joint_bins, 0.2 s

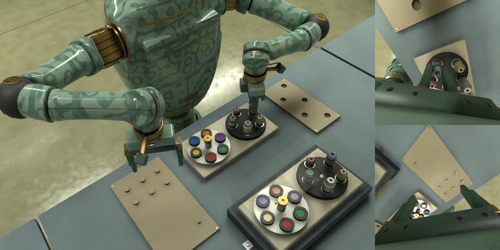R joints 130 62 -114 116 -109 106 -133, 431 -298 1043, 0 0 -100, -49 -87 0, 108. L joints 78 35 -78 130 121 -126 -168, 353 114 925, 1 1 -100, 83 -56 0, 25. Torso joints 301. Camera 936 -494 1764, -58 34 -74, 58 81 -8

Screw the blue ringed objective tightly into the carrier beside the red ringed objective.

128 128 128 128 128 128 128 250 128 128 128 128 128 128 128 43 128
